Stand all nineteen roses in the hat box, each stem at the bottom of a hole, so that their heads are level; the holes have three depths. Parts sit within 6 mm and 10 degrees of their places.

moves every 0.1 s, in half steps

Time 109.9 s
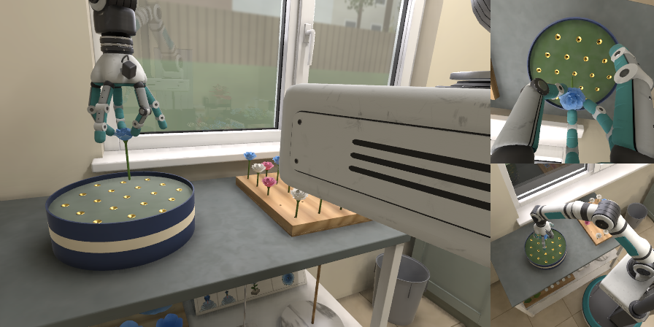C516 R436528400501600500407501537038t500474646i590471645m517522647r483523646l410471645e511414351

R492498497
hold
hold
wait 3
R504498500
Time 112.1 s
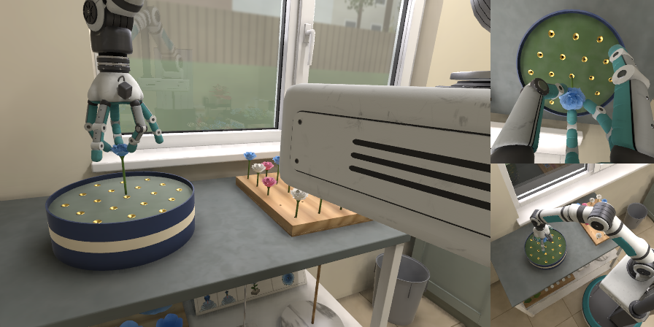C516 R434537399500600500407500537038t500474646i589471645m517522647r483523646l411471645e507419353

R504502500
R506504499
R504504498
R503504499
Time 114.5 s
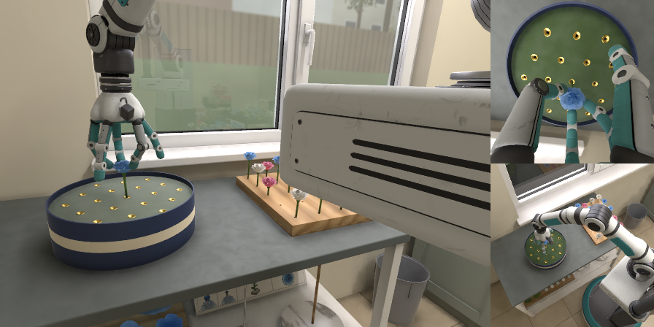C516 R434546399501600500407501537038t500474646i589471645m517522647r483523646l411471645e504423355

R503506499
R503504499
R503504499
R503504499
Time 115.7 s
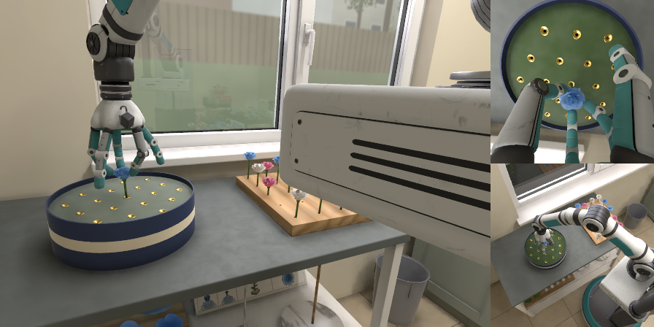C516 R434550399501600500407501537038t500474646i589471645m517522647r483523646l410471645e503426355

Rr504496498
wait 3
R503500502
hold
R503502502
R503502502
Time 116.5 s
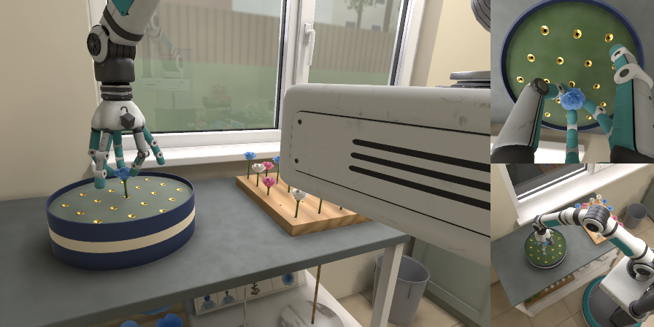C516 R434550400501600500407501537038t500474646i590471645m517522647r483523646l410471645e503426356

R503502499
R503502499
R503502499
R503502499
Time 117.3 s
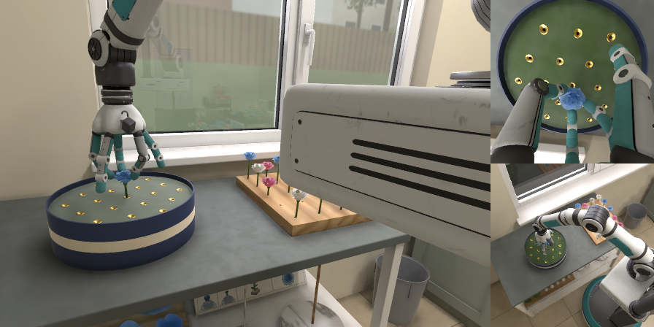C516 R434552400501600500407501537038t500474646i590471645m517522647r483523646l411471645e502427356

R503502499
R503504499
R503504499
R503502499
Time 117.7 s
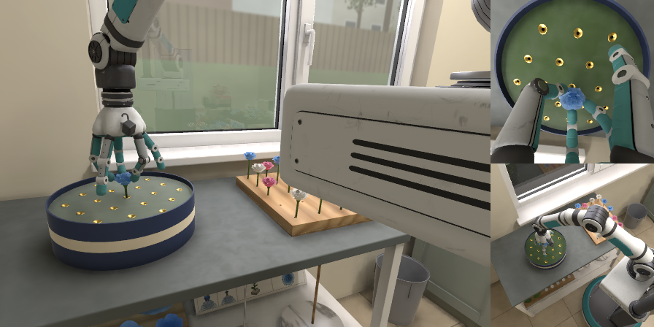C516 R434553400501600500407501537038t500474646i589471645m517522647r483523646l411471645e502428356

R503502499
R503502499
R503502499
R502502501
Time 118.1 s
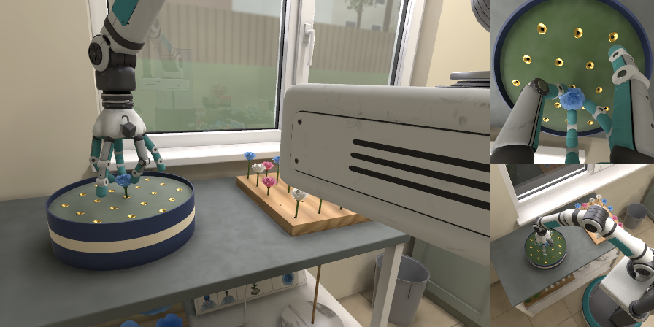C516 R434554399501600500407501537038t500474646i589471645m517522647r483523646l411471645e502428356

R502502501
R504502500
R503502499
R503502499
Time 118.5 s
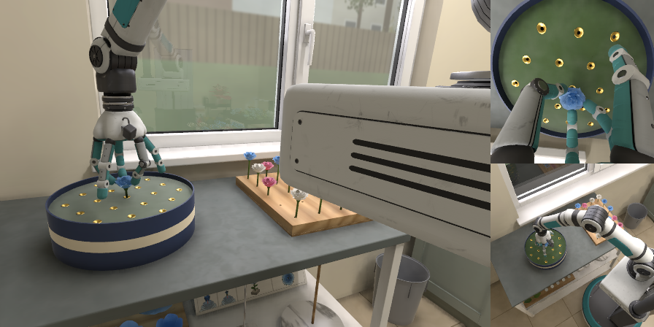C516 R435555400501600500407501537038t500474646i589471645m517522647r483523646l411471645e502429357

R503502499
R503502499
R503504499
R503498499
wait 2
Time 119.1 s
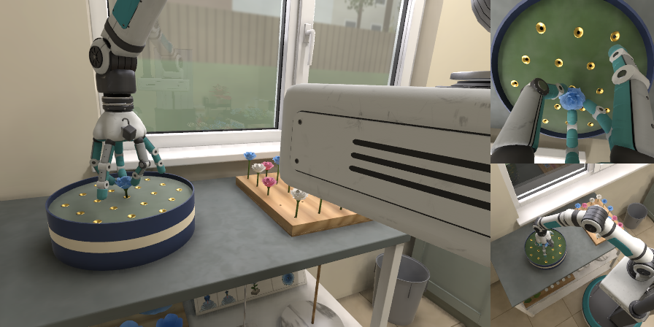C516 R434556400501600500407501537038t500474646i589471645m517522647r483523646l411471645e501429357

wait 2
Rr503495498
Rt500503499m498497499r501498499
Rt500501500m500499500r501500500
Rt500499500m501500500r500501500
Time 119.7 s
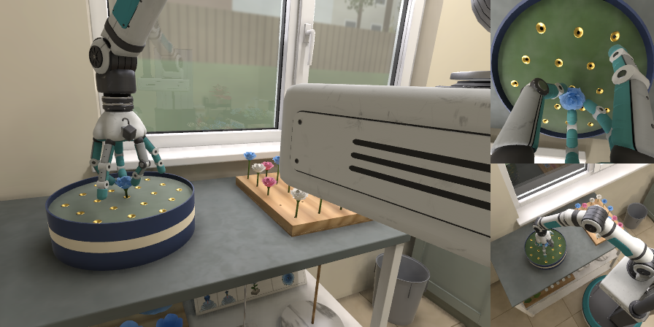C516 R434556400501600500407501537040t500473647i589471645m517523647r483523646l411471645e502429357

Rm501501500
Rt500499500r499501500
Rt500499500m500501500r499501500
Rt500494500i502499499m502504500r497504500l498499499
Rt500491500i512496493m503506500r496506500l488496494
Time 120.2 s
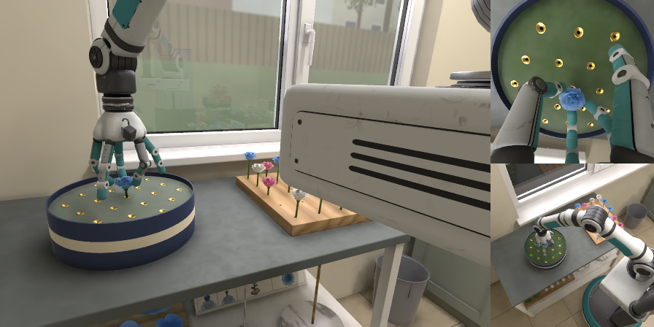C516 R434556400501600500407501537046t500469647i590471645m519525647r481526646l410471644e501429357

Rt500493500i515495491r497504500l487496492
Ri515495491l484495489
Ri512496491l487496490
Ri509497492
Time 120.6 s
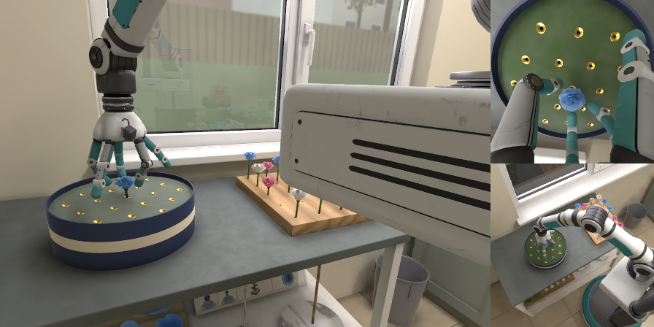C516 R435556400501600500407501537056t500464647i607465634m521529647r479529646l391465633e501429357

Ri507498494l494498495
hold
hold
R503488499
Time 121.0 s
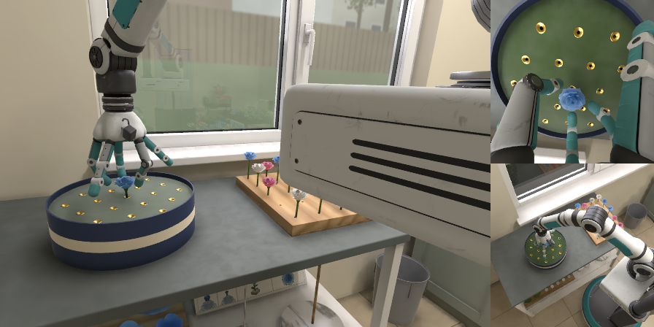C516 R435556400501600500407501537056t500464647i613463629m521529647r479529646l388464630e501429357

R501476498
R503464499
R504458500t500499500m501501500r499501500
R508448505
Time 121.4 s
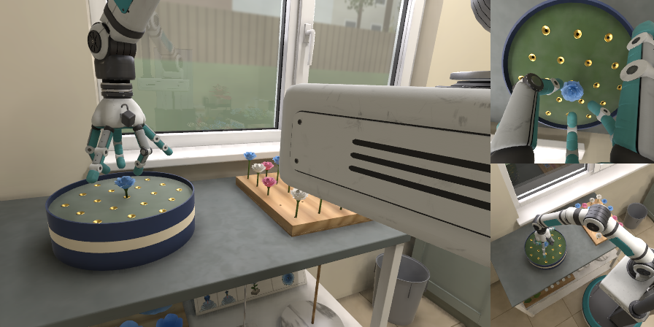C516 R435548400500600500407500537057t500463647i613463629m521530647r479529647l388464630e504425355

R518446513
R537458535499500502500
R553476555
R563490565
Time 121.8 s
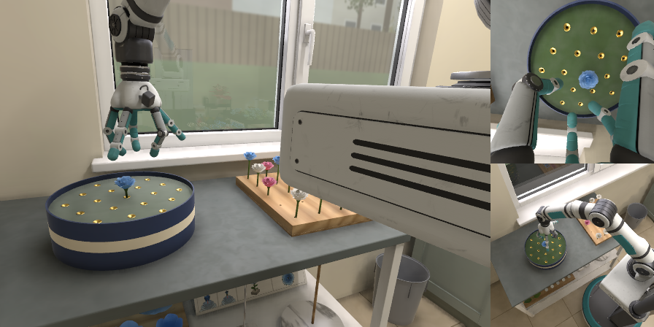C516 R443540409499600500407500537058t500463647i613463629m522530647r478530647l388464630e510420357

R568496569
R568498569502500501500
R567498566
R569500567
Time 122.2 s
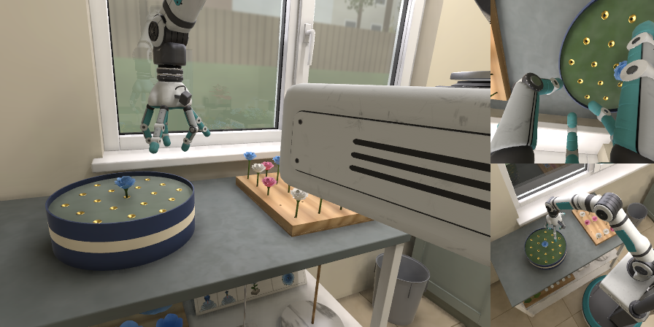C516 R457540424499600500407499537058t500463647i613463629m522530647r478530647l388464630e516419364

R571500568500500500500
R569500571
R566498572501500503500
R563500568
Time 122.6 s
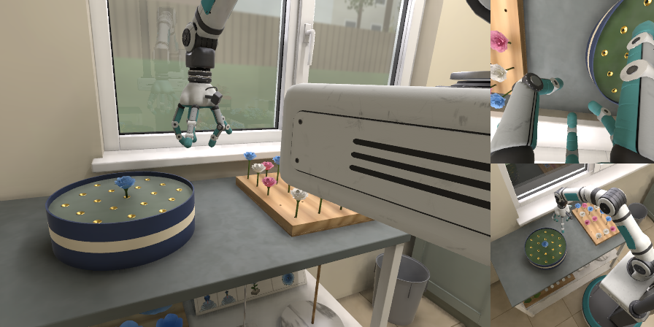C516 R472541440497600499407498537058t500463647i613463629m522530647r478530647l388464630e523420371

R566500565
R563500565
R563498565
R566500568502500501500
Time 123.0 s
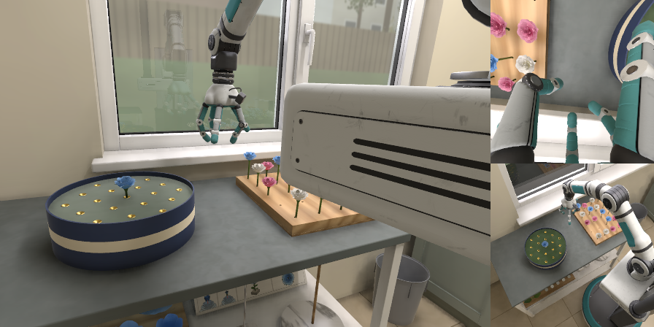C516 R485541455497600500407498537058t500463647i613463629m522530647r478530647l388464630e529423378

R568500569
R566500568
R563502568
R561506564502500501500
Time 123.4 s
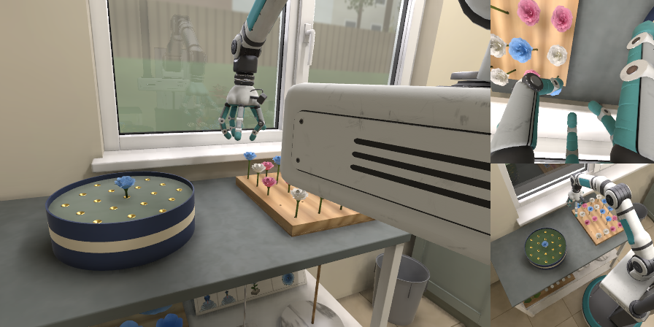C516 R499542470497600500407497537058t500463647i613463629m522530647r478530647l388464630e535430386

R557516557
R538534538
R517550518500500500500
R504552505
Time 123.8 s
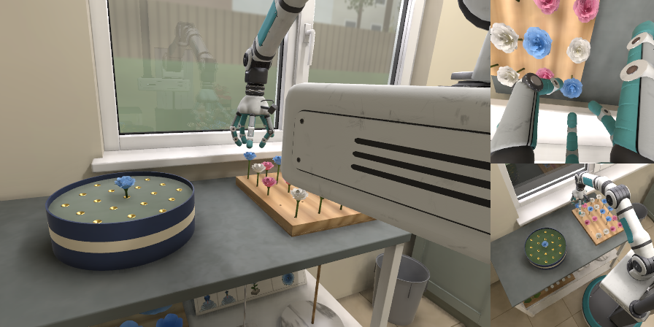C516 R506550477496600499407497537058t500463647i613463629m522530647r478530647l388464630e539439392

R502544501
R501532498
R501522498
R499510497
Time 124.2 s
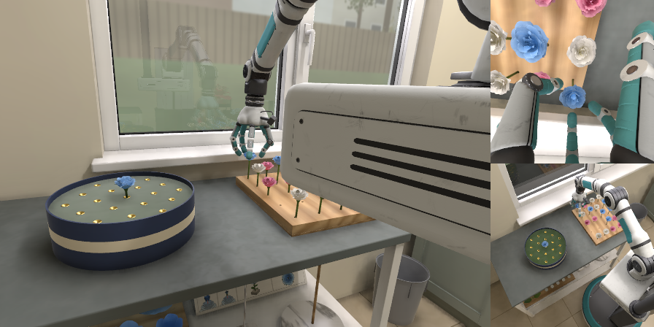C516 R506557478496600500407497537058t500463647i613463629m522530647r478530647l388464630e538443394

hold
hold
R501498498
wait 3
R499498497
hold
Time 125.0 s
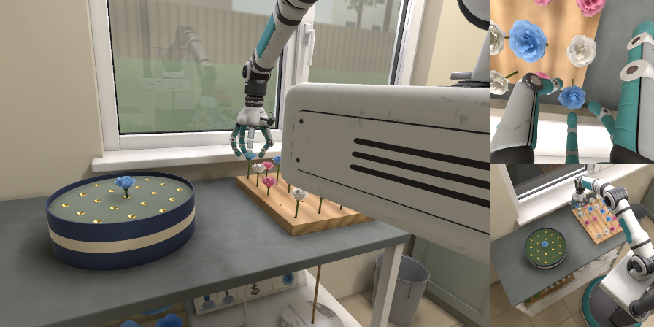C516 R506557478496600500407496537058t500463647i613463629m522530647r478530647l388464630e538444394

hold
hold
Rt500504500m497496499r502497500
Rt500508500m495493499r504495500
Rt500510500m493491500r506492500
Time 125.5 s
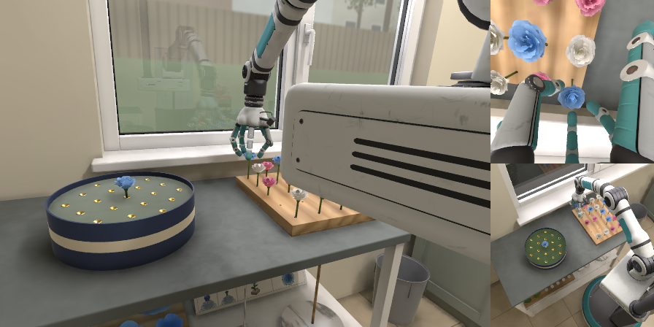C516 R506557477496600500407496537048t500468647i613463629m519526647r480527647l388464630e538444394

Rt500508500m494491500r507491500
Rt500506500m497496500r503496500
Rt500501500m500499500r503496500
Rt500505498m498497498r501498499
Rt500508496i497501503m496494497r503495497l503501502
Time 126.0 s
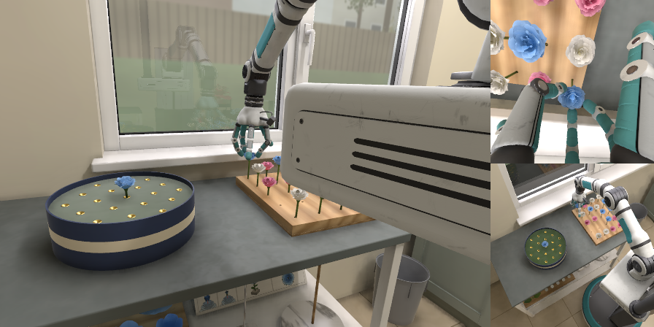C516 R506557477496600500407496537038t500473647i613463629m516522647r484522647l388464630e538444394

Ri493502506r503496497l506502505
Rt500506497i493502506m497495498r502497498l506502505
Rt500505498i494502505l506502505
Ri495502504l506502505
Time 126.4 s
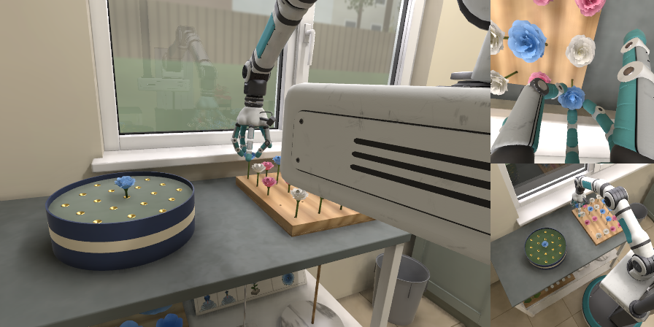C516 R506557477496600500407496537038t500473647i605466636m516522647r484522647l395466636e538444394

Rl506502504
R501492498i497501502l506502504
R501484498
R501472498i497501502l505501503
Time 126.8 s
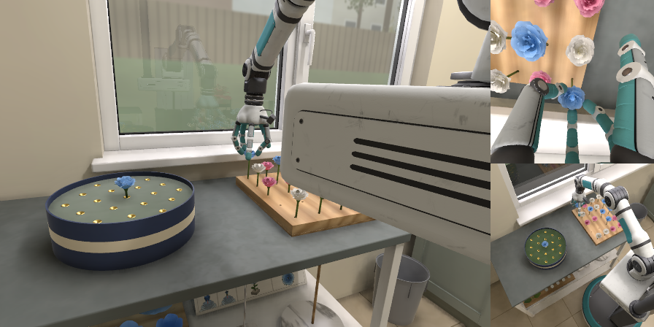C516 R506555478496600500407496537038t500473647i602467638m516522647r484522647l401468640e538443394

R502462497i496501502r503496498
R502452497i496501502l504501502
R504440498i496501502
R495434490i496501502
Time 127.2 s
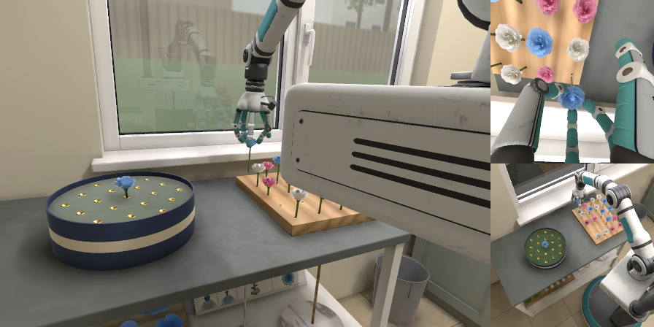C516 R506544477496600500407496537038t500473647i597468641m516522647r484522646l405469642e539437391

R480432476
R462446459
R443468448
R433484441499500497500
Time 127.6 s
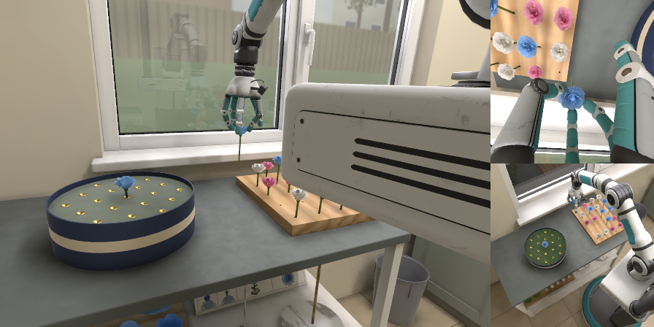C516 R496535468496600500407497537038t500473647i595469642m516522647r484522646l406469642e536427385

R431490438
R433492437
R435492438
R433492437
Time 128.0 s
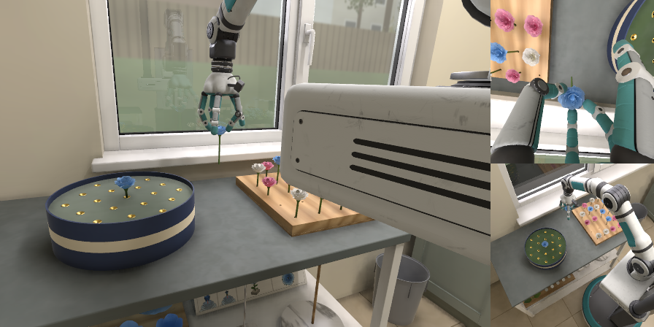C516 R481533454497600500407498537037t500473647i595469642m516522647r484522646l406469642e529422378

R432494436498500499500
R432492439
R433492441
R433490441500500500500
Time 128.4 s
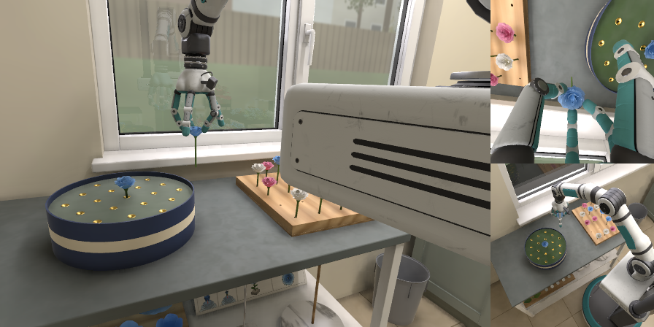C516 R465532441498600500407499537037t500473647i595469642m516522647r484522646l406469642e523420371

R432490439
R433490437498500499500
R432488439
R433488441500500500500
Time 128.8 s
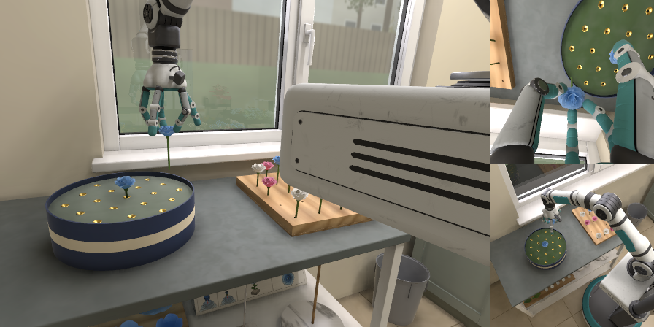C516 R449530427499600500407500537037t500473647i595469642m516522647r484522646l406469642e516420365

R436490441
R443494443500500500500
R453494451
R466504464498498499500
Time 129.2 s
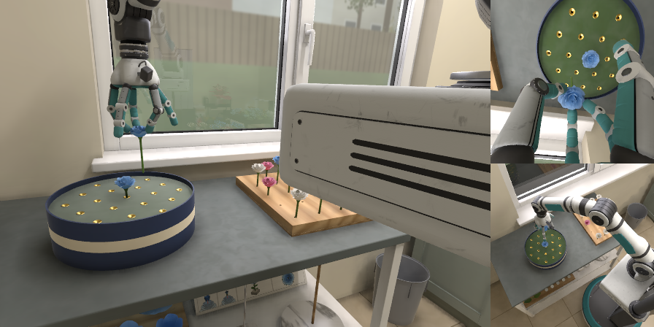C516 R437529416500600500407500537037t500473647i595469642m516522647r484522646l406469642e510421359

R481520478
R492528490
R501524498
R504514500
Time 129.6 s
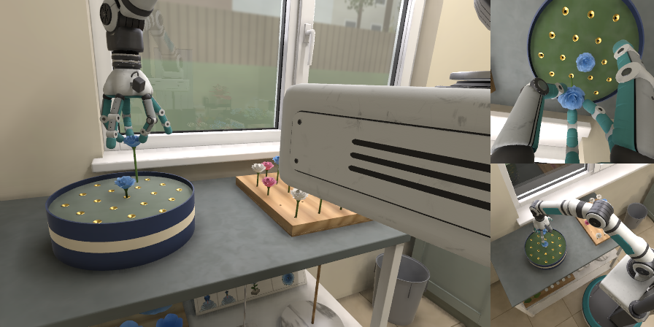C516 R435535414501600499407501536037t500473647i595469642m516522647r484522646l406469642e507424359

R504504500
hold
R503498499
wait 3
R504498500
hold
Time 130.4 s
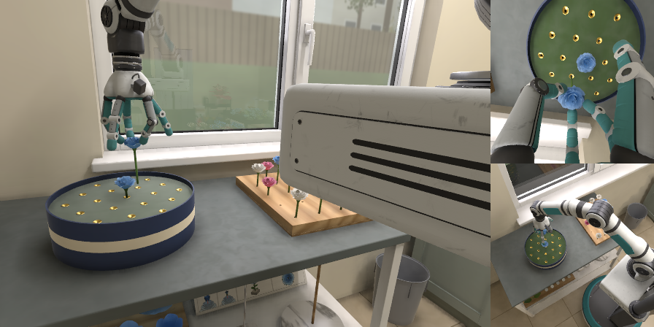C516 R435535414501600499407501536037t500473647i595469642m516522647r484522646l406469642e507424360

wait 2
R503498502
R502502504
R501506503
R502508501
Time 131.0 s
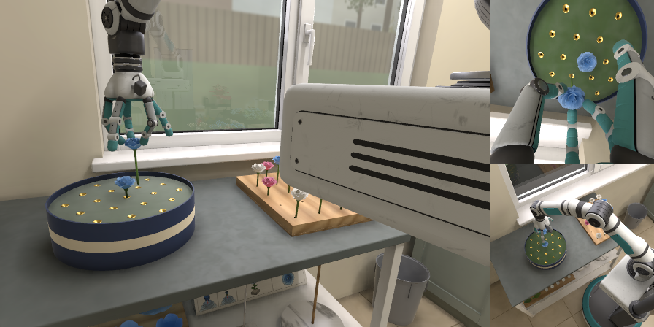C516 R435536415501600499407501536037t500473647i595469642m516522647r484522646l406469642e507425360

R502508501
R503508499
R503510499
R502510501t500506497m496494497r502497499
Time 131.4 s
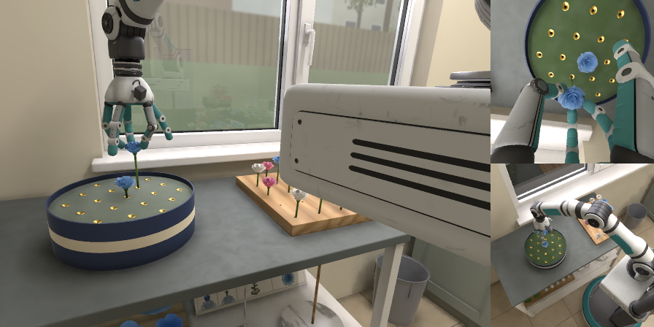C516 R435539415501600499407501536037t500473647i595469642m516522647r484522646l406469642e506426361

R502508501
R503508499
R503510499
R503510499
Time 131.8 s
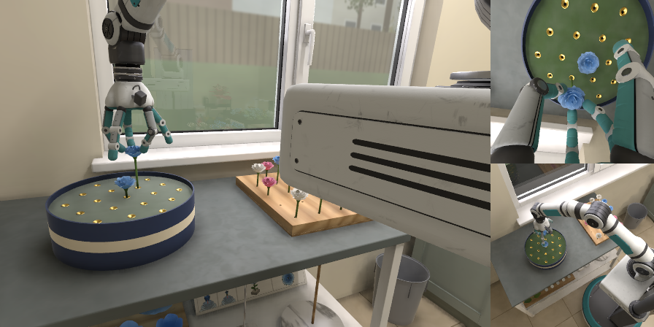C516 R435541415501600499407501536037t500473646i595469642m515522647r484522647l406469642e505428361

R502508501
R502508501i499501501r503496498l501501501
R502508501i498501501
R503508499l502501501
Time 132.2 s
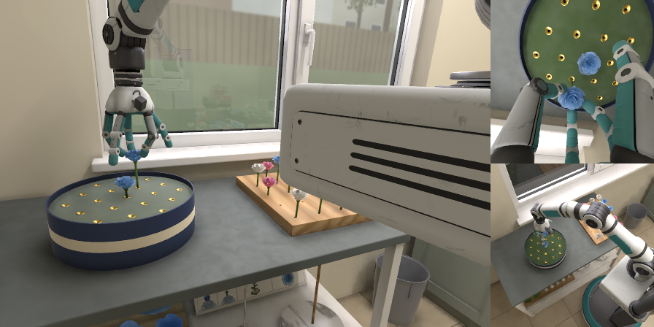C516 R435544415501600499407501536037t500473646i594470643m515522647r484522647l406470643e505429362

R503506499t500507497i498501501
R501504498i498500501l502500501
R503504499l502500501
R503504499i498500501
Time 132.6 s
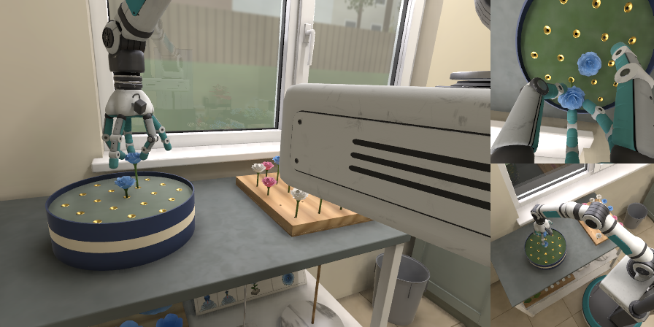C516 R435545415501600499407501536037t500474646i592470644m515522647r484522647l408470644e504430362

R506504499i498501501m496493497r503495498l502501501
R504506498
R503498499
hold
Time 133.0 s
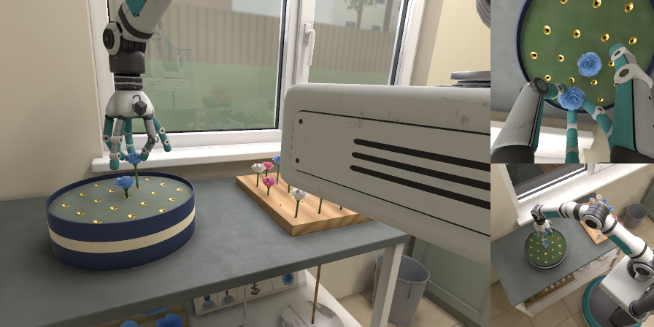C516 R435545415500600499407501536037t500474646i590471645m515522647r484522646l410471645e504430362

hold
hold
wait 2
R504492498
R504482498
